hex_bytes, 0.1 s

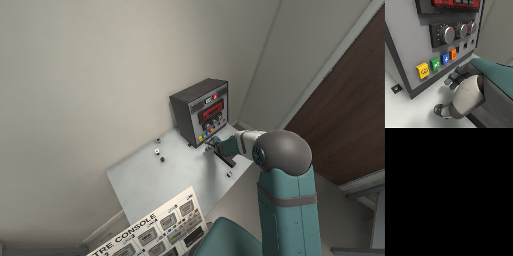R 105 709 480, -44 88 17, 46 6 89, 46, tips 15 16 124, 21 78 126, 4 77 125. Base. Head 42 48. Camera 790, 0 74 67, 100 0 0

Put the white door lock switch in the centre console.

8706EB8668557A2737851800800800800800800800800800800800800800800
